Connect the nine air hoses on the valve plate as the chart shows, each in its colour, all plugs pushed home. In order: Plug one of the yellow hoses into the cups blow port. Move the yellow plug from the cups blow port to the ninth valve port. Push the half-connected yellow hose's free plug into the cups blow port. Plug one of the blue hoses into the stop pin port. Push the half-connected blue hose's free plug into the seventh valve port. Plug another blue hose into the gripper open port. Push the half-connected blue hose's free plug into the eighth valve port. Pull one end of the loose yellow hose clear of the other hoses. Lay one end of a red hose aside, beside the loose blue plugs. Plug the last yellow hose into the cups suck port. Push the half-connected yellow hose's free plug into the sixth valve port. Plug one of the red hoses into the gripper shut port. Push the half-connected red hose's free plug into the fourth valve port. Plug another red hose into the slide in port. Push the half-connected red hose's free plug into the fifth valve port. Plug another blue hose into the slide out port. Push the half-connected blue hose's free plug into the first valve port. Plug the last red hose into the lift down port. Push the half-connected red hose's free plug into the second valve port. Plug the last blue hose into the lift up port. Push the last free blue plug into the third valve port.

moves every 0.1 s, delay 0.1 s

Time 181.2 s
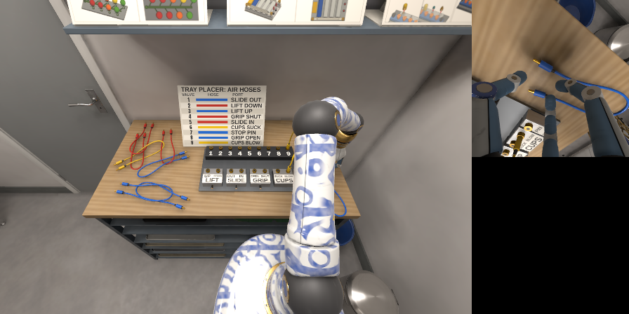C550 R602668379501600501507501400040t500451647i515509647m485509647e545568333 E500550

R504515500
hold
hold
hold
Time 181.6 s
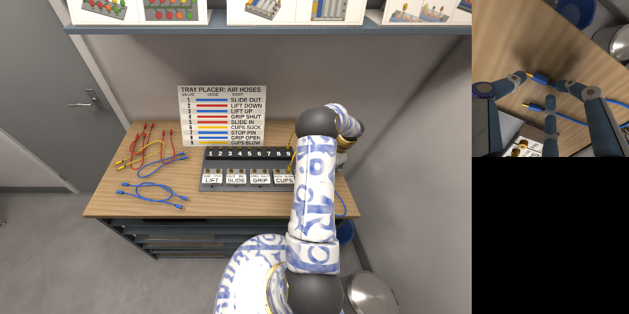C550 R603673379500600502506502400040t500451647i515509647m485509647e546571334 E500550

R500501500
R500506499501499499500
R500511499
R500510499
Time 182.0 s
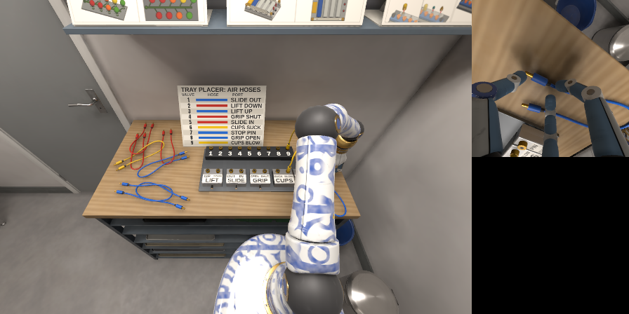C550 R603675378501600502507502400040t500451647i515509647m485509647e546571335 E500550

R501507500
hold
R500500500
Rt500501499
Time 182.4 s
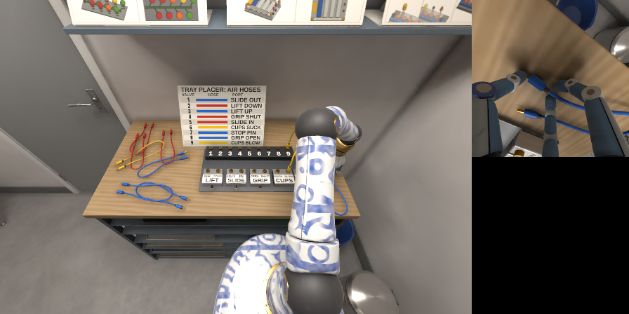C550 R603677379501600503507503400040t500451647i515509647m485509647e547572335 E500550

hold
Rt500502499
Rt500501500
Rt500501501
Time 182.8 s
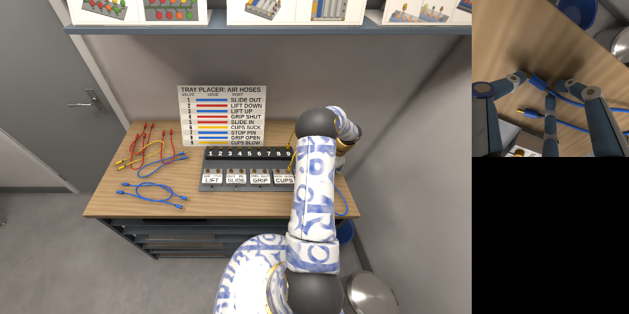C550 R603677379501600503507503400039t500452646i515509647m485509647e547572335 E500550

Rt500500502
Rt500497501i497498500m503498500
Rt500499501
Rt500499500
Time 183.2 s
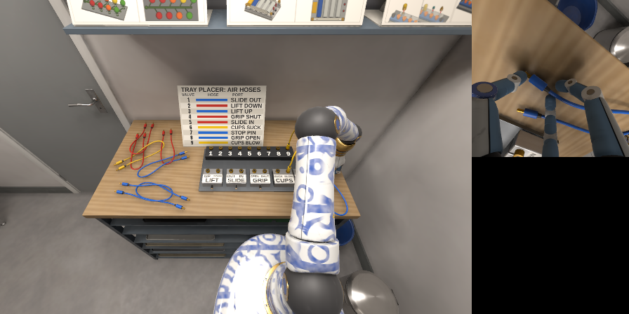C550 R603677379501600503507503400038t500451647i514508647m486508647e547572335 E500550

Ri497498500m503498500
Rt500501499i497498500m503498500
Ri497498500m503498500
Ri497498500m503498500
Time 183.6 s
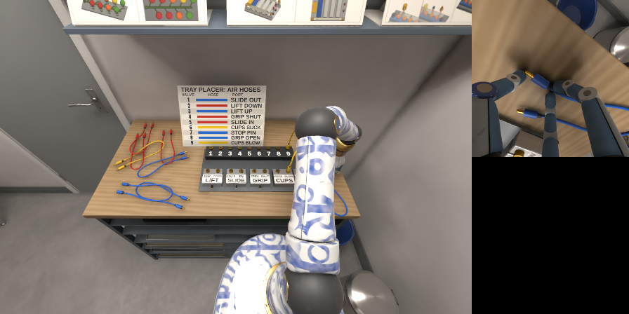C550 R603677378501600503507502400033t500451647i511506647m490506647e547572335 E500550

Ri497498500m503498500
Ri497498500
Rm505498498
Ri496499499m506498497
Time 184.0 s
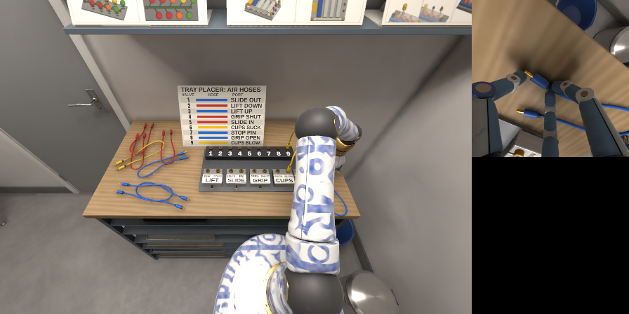C550 R603677378501600502507502400031t500451646i510505648m491505648e547572335 E500550

Ri495499499m505498498
Ri494499498m503499499
Ri493499497m502500499
Ri491499496m502500499
